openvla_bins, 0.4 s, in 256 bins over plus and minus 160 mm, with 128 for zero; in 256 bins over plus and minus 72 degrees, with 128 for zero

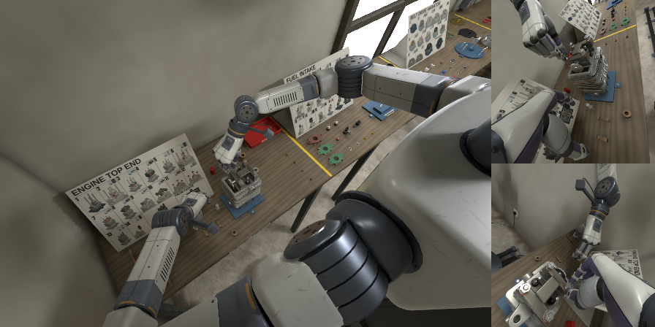R -51 16 845, 1 53 85, -62 66 -41, 0, tips 15 36 124, 16 58 125, 7 44 65, -10 41 58, -21 40 53. L -148 172 817, 0 54 84, -22 82 -53, 81, tips 15 2 124, 24 -95 125, 6 -95 125, -10 -40 66, -22 -39 59. Base. Camera 950, 0 -54 -84

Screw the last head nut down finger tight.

128 129 128 128 157 173 0 128 128 128 128 128 128 128 129 126 128 129 127 128 129 127 128 128 128 128 128 128 217 128 128 128 128 128 128 128 128 128 128 128 128 128 128 128 128 128 128
